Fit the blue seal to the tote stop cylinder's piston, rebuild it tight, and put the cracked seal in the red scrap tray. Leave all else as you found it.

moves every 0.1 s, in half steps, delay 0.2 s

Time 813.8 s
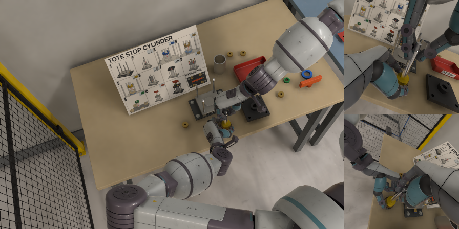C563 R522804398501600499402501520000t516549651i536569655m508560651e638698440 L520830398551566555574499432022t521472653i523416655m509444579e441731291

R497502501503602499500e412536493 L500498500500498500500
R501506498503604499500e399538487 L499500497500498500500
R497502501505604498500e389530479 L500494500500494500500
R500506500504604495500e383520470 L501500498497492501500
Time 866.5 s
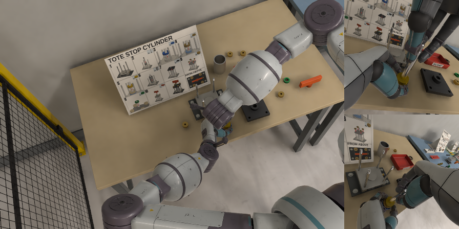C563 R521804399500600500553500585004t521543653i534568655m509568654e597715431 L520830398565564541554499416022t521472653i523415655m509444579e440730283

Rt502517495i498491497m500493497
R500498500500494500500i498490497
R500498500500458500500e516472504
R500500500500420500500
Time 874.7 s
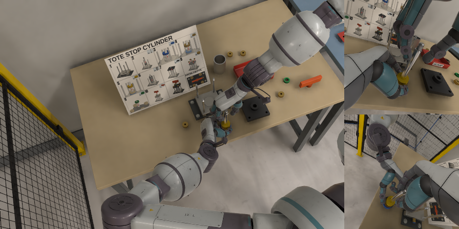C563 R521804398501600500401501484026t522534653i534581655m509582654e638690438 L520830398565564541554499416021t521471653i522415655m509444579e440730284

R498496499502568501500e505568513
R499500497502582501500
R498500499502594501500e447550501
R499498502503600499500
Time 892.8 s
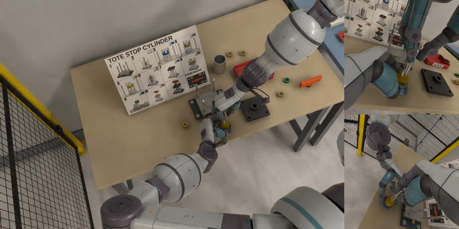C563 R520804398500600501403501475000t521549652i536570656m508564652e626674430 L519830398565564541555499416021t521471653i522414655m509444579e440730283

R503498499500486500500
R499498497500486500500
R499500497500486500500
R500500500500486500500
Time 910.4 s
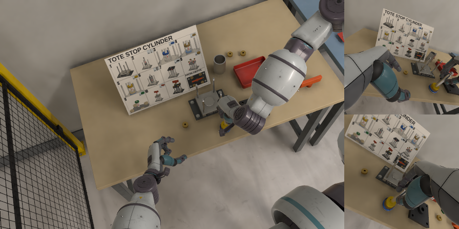C563 R521809397497600507468492594005t521542653i534568655m509568654e609706434 L469804362565564541554499416043t522486653i522399655m508446593e449713219

R500480500
R500466500t501511496i498492497m499495497
R500456500t501513496
R500442500t502515495i498491496m499494497e510462496
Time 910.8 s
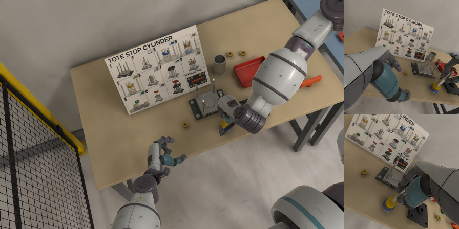C563 R521806397497600507468492594004t521542653i534567655m509568654e610704435 L469804362565564541554499416043t522486653i522399655m508446593e449713219

R500438500t502514496e509456493
R501456498t502515496
R501484498501500498500
hold
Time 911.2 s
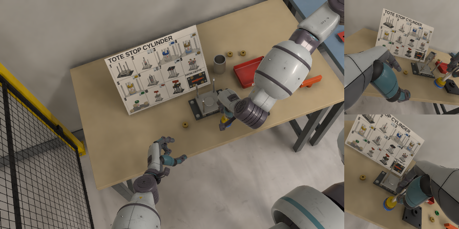C563 R521795397497600508468492594003t521543653i534566654m508567654e612696434 L469804362565564541554499416043t522486653i522399655m508446593e449712219

hold
hold
hold
R479496524
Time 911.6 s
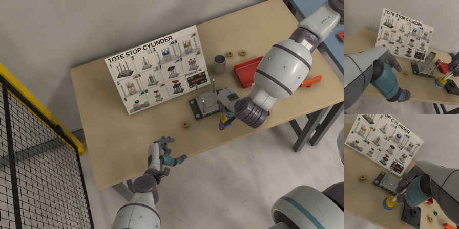C563 R520795397498600508468492594003t521543653i534567654m508568654e612696434 L469804362565564541554499416043t522486653i522399655m508446593e449713219

R457498549499500502500e500504500
R451500564497502501500e504502502
R457500566e504502502
R467498567499500502500e513506505
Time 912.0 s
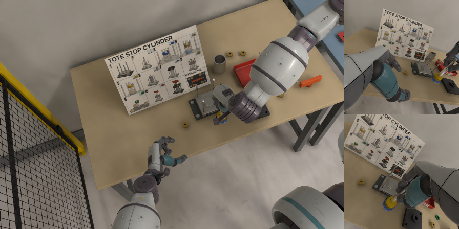C563 R513795406498600507468493594003t521543653i534566654m508568654e612697434 L469804362565564541554499416043t522486653i522399655m508446593e449712219

R474496567498500504500e517504505 L501500498
R477496570e517502505
R479498569e513506505
R485510555499500502500i498491497m500495498e508516506
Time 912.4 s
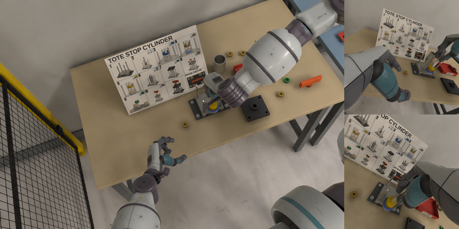C563 R507795420497600506468494595003t521544653i534567654m508568654e614698435 L469803362565564541554499416043t522486653i522399655m508446593e449712219

R489514537e505516504
R495506517e502504501
hold
R501498498
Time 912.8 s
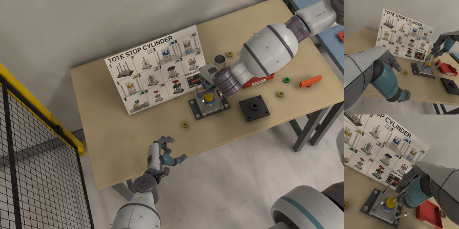C563 R504798429496600505468494595003t521544653i534566655m509568654e615700436 L469804362565564541554499416043t522486653i522399655m508446593e449712219

hold
R500498500
R501502498
R502506496501500503500
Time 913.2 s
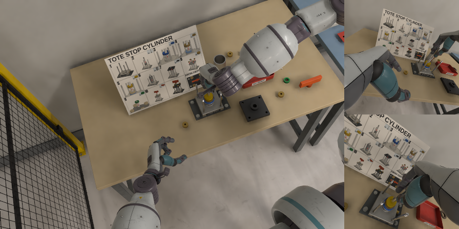C563 R504798429496600505468494595003t521544653i534566655m509568654e615701436 L469804362565564541554499416043t522486653i522399655m508446593e449712219

R502508496
R501506498
R500502500
Ri497490496
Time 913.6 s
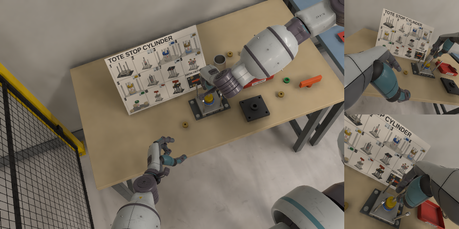C563 R504800428495600506468493595003t521544653i534566655m509568654e615702436 L469804362565564541554499416043t522486653i522399655m508446593e449712219

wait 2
R500502500t501507498i499495498m500497499
Rt501500500i501500500m500499500
Rt500499500i500501500m500501500
hold
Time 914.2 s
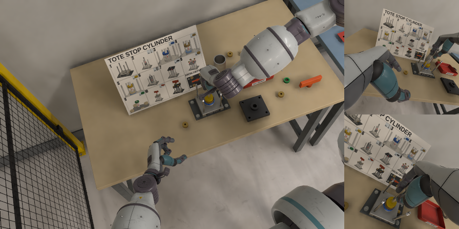C563 R504800428495600506468493595003t521543653i534566655m509568654e615702436 L469804362565564541554499416043t522486653i522399655m508446593e449712219

Rt500500499i499501500m500502500
Rt500499500i500501500m500502500
R500500500t500496500i500506500m500506500
Rt500492500i501514499m500511500
Rt500488499i499515499m500512500
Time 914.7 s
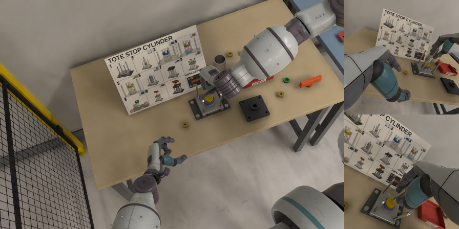C563 R504800428495600506468493595009t521540653i534569655m508570654e615703436 L469804362565564541554499416043t522486653i522399655m508446593e449712219

Rt500492500i499511500m500509500
Rt500498500
Ri500501500
Rt500502500
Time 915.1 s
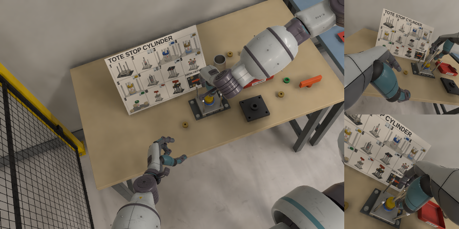C563 R504800428495600506468493595034t521530653i533585654m509584654e615702436 L469804362565564541554499416043t522486653i522399655m508446593e449712219

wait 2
R500500500503500499500t500503500i500498500m501497500
R498500499503498497500t500505500i500497500m501496500
R498500499503498497500m500496500
Rt500504500i500497500m500496500
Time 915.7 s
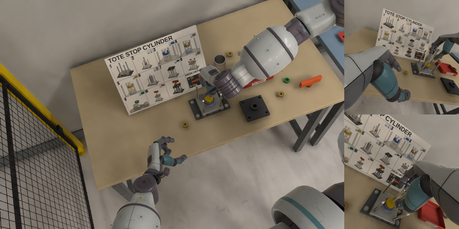C563 R504800428496600507468492594028t521534653i534583654m509582654e614702436 L469804362565564541554499416043t522486653i522399655m508446593e449712219

Rt500504500i500497500m500496500
Rm500496500
Rt500504500i500497500m500496500
Rt500504500i500497500m500496500
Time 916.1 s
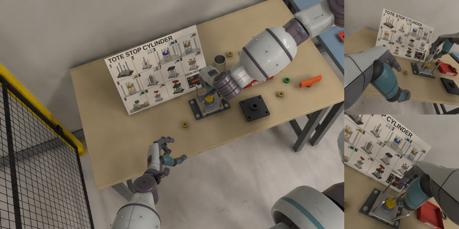C563 R504800428496600508468491594020t522538653i534579654m509577654e614702436 L469804362565564541554499416043t522486653i522399655m508446593e449712219

Rt500499500i500497500m500496500
R500500500i500497500m500495500
Ri500497500m500495500
Ri500497500m500495500
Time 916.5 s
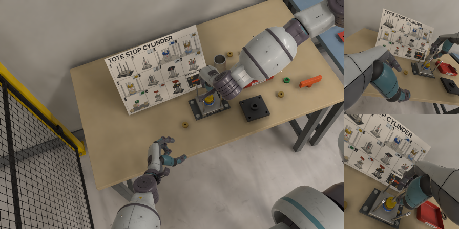C563 R504800428496600508468491594014t521539653i534576654m509571654e614702436 L469804362565564541554499416043t522486653i522399655m508446593e449712219

Ri500497500m500495500
Ri500497500m500499500
R500492500i500496501m500501500
R500484500
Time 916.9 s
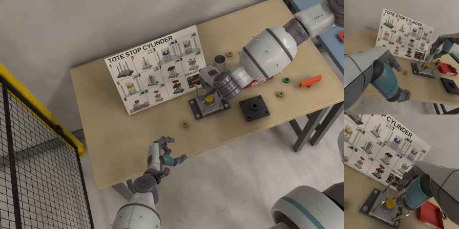C563 R504800428496600508468491594011t522538653i534572654m509567655e614702436 L469804362565564541554499416043t522486653i522399655m508446593e449712219

R500478500i500495500e502480496
R500476500t500503499i500498499m500498499
R500482500t500507498i499497498m499496498
Rt500508498
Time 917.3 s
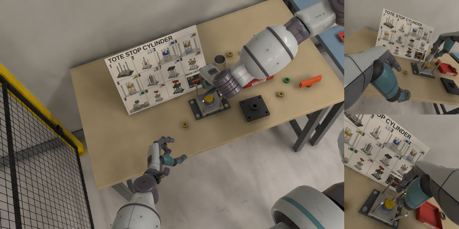C563 R504797428496600508467491594009t522538653i534568655m509568655e615699435 L469804362565564541554499416043t522486653i522399655m508446593e449712219

Rt500508498i499497499m499496498
Rt501509498i499496498m500496498
R502498494t501509498i499495498 L506498502
R513498464t501509498 L527486518
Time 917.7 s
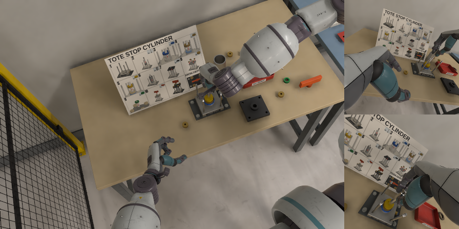C563 R504795428496600508467491594006t521541652i533568654m508567654e615699435 L469804362565564541554499416043t522486653i522399655m508446593e449712219

R522498433t501510497i499494498m500495498e491496496 L551478535
R524500428t501512497m499494498 L557484540
R521500441t501513496i499493498 L552498535
R516496448501502498500e484488491 L548502536
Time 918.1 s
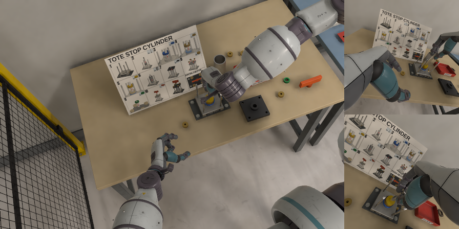C563 R508796417496600508467491594005t522542653i533567654m509566654e614699435 L478801368565565541554499416043t522486653i522399655m508446593e447710226

R519496450t500513497i498492498m500493497e484488491 L550510536
R526494450 L552512537
R534500451 L556518537
R535502458e500496500 L559520540502498501500e486528557
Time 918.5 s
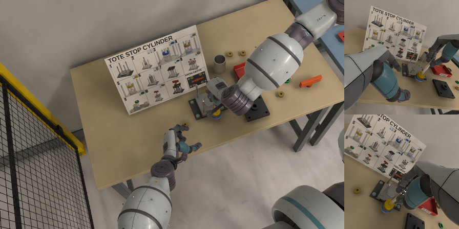C563 R512795408497600509468491594003t522542653i534567655m509566654e611698434 L487802375565564541554498416043t522485653i522399655m508446593e443712236

R538508466500500500500e502500501 L561530541e486534564
R530522476e499510502 L552542537e489542563
R516542487e492526503 L540554528e493546558
R503540497e488526502 L523542516e497536533
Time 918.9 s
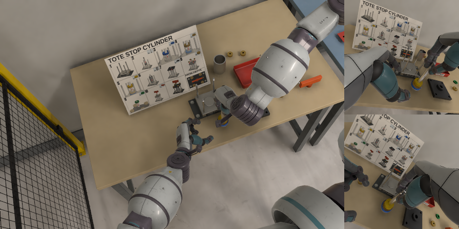C563 R520798399496600509468490594003t522542653i534567655m509566655e612699434 L501809385564565541555499416043t522485653i522399655m508446593e440719250

R501530498e491520501 L508522506e499520513
R501514498 Le500506500
L501498498
R503510499
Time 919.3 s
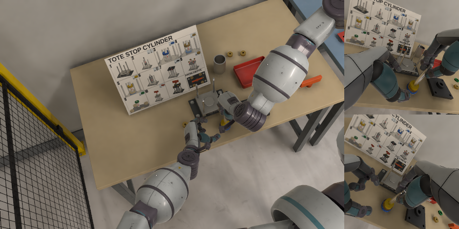C563 R520804399496600509468490594003t522543653i534567655m509566654e610702435 L504815387564564541555499416043t522485653i522399655m508446593e439724254

R500510500
hold
hold
R501510498t500509497i499494498m500495498
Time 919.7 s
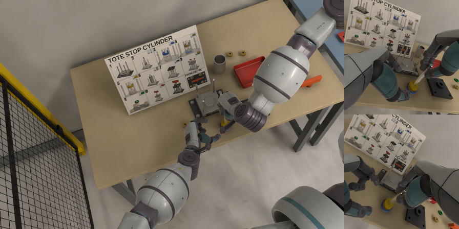C563 R521804399496600509468490594003t522543653i534567655m509566654e610702435 L504815387564564542555499416043t522485653i522399655m508446593e439724254

Rt500503499i500498499m500498499 L501502503
Rt500499500i500501500m500501500 L516518513
R500508500499500497500 L530534526
R499508506489500495500t500499500i499501500m500501500 L539540532e499530563
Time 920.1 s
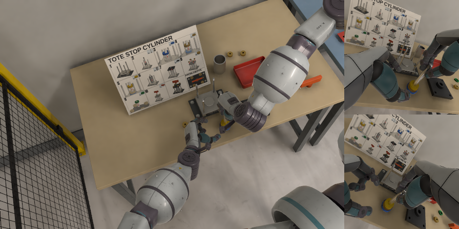C563 R521804399496600509468490594004t522542653i534568655m509566654e610703435 L504815387564564542555499417043t522485653i522399655m508446593e439725256

R498506510482506492500t500499500m500501500 L539540532e501520570
R499504508484532496500t500497500i499503500m500504500 L536536528e503512571
R499502502494562499500t500493500i500510499m500511500 L532532522e504506567
R497502497500578500500t500489500i500514499m500514500 L523528516e504504556
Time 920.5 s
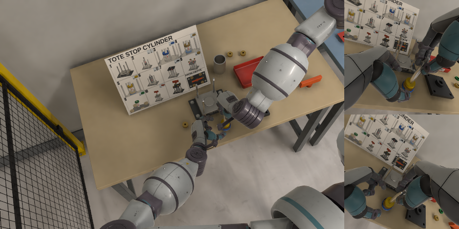C563 R521805400500600500478500597009t522540653i533570655m509568654e611704435 L513825395564564541555499416043t522485653i522399655m508446593e439729271

R494498498501580498500t500494500i500509500m500510500e441536481 L518522514e504500547
R498500499501580498500t500499500i500503500m500504500 L517518512e504500541
R502500501501574498500t500503500 L517514512e505500535
R503500499501548498500t500503500 L512508507e504502521
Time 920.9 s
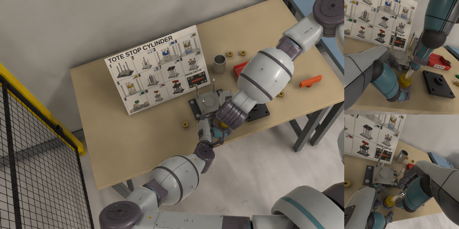C563 R520805400499600499535501594030t522532653i533582655m509581654e600712432 L518830398564564542555499416043t522485653i522399655m508446593e440730281

L506502502e501500507
Le500502500
hold
Rt500501500m500499500 Lt500498500i500502500
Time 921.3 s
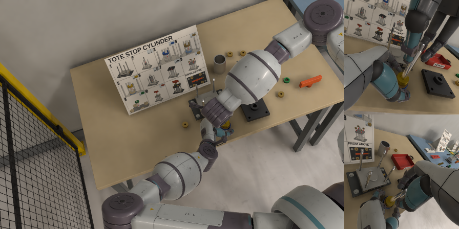C563 R520805400500600499554501584026t522534653i533582654m509581654e597715431 L519831399564564542555499416043t522485653i522399655m508446593e440730284

R499502502t500505500i500496500m500495500 Lt500495500i500505500
Lt500495500
R500502500t500504500i500496500m500495500 Lt500495500i500505500
Rt500504500i500496500m500495500 Lt500496500i500505500
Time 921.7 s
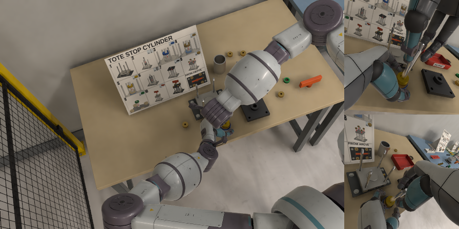C563 R520806400500600500554500584019t522538653i533579654m509578654e597716430 L519831399564564542555499416037t522482653i522403655m508446593e440730284

Rt500504500i500496500m500495500 Li500505500
Rt499504500i500496500m500495500 Lt500497500i501505500
Rt499500500i500496500m500495500 Lt500496500i501505500
Ri500496500m500495500 Lt500496500i500505500
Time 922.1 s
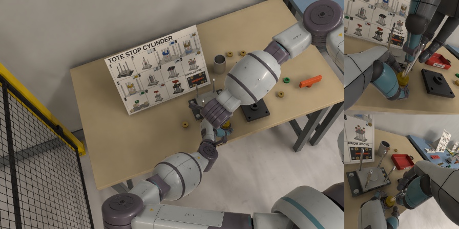C563 R520806400500600500554500584011t522542653i533575654m509572654e597716430 L519831399564564542555499416031t522478653i522408655m508446593e440730284

Ri500496500m500500499 Lt500496500i500505500
Ri500495500m500501500 Lt500496500i499500500
Ri500495500 Lt500496500
Rt501506498i500499499m500497499 Lt500496499i501506499
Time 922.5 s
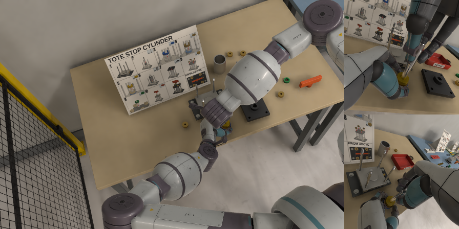C563 R520806400500600500554500584009t521541653i534570655m509570654e597716430 L519831399564564542555499416024t522474653i522412655m508446593e440730284

Rt501514496i499496498m500493497 Lt501488498i503516497m500500497
R500498500500492500500t502520494i498493497m499491496 L500498500t502480495i504524494m500501496
R500498500500454500500t502516495i498493497 Lt501478494i503524493m500500496
R500498500500414500500e545452517 Lt501477494i503524493m500500496
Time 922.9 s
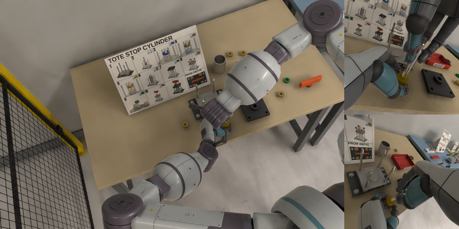C563 R520806400500600500553500585005t521543653i534569654m509569654e597715431 L519831399564564542555499416022t522472653i523414655m508446591e440730284

R503498499500394500500t501516495i498492497 Lm500500496
R504498500499398502500t500518494i498490496m500492496e576452521 Lm500500496
R502496501499434502500t498519493i498489496 Lm500500496
R502498501t496520493i497487495
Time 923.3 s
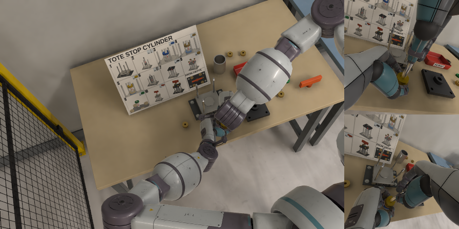C563 R520806400501600500495500600002t525545652i534569654m508566653e608706434 L519831399564564542555499417021t522472653i522415655m508446586e440730284

Rt495519493 Lm500500496
R498498499t494519493
R500498500499492502500 L498498499
R500498500499454502500e544482510 Lm500498499
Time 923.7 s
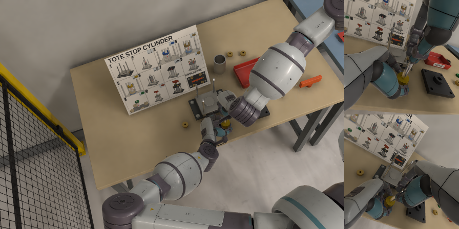C563 R520806400501600500476500597001t527546652i534570655m508566653e611704435 L519831399564564542555499417021t523472653i522415655m509446580e440730284

R502498501500412500500
R503498499500392500500t492519493m500495498e604470520
R504498500497396501500e597470513
R502498501497434501500t488517493i497485494m500497499
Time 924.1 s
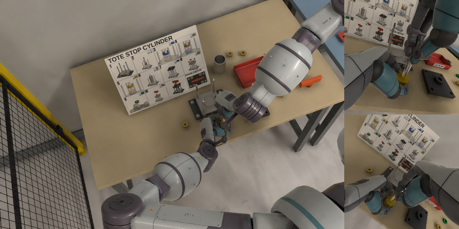C563 R520806400501600500430501572000t529548652i534571655m508564652e624700438 L519831399564564542555499417022t523472653i522415655m509444579e440730284

R499496502498474504500
Rt487516493i497484494m500500499
hold
Rt490511496i498488496m501500500 Lt499482496i503518495
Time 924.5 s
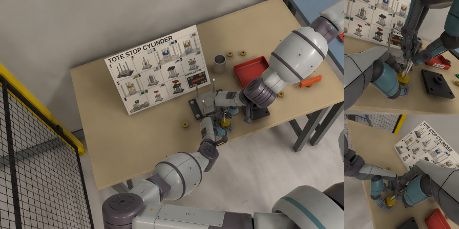C563 R521806400501600500412500548000t529549652i534571655m508562652e633698439 L519831399564564542555499417022t523472653i523415654m509444579e440730284

R500498500t497503499i499496499m500499500 Lt500494499i501506499
R500500500t501499500i499500500 Lt500501500i500499500
Ri499500500m500501500 L493494495
Rt500499500i499501500 L483486488t500501500
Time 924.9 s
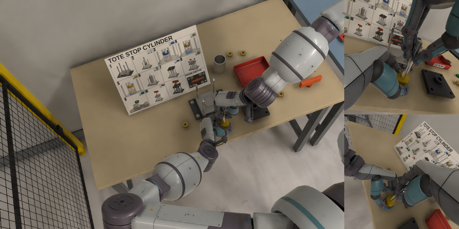C563 R520806400500600500412500548000t529548652i534572656m508562652e633698439 L519830399564564542555499417023t523472653i522414655m509444579e440730284

R498494499t499499500m500502500 L473474482i500500499
R497488501501506498500t499497500i499502499m500504500 L464466476t500503500i500497500m500500501
R497488501501540498500t496492500i500505498m500512501e464498493 L455460472t499506500i499492500m500501506
R498496499500578500500t493486500i500509498m501520501e430512490 L451460466t499509500i499490500m500502509
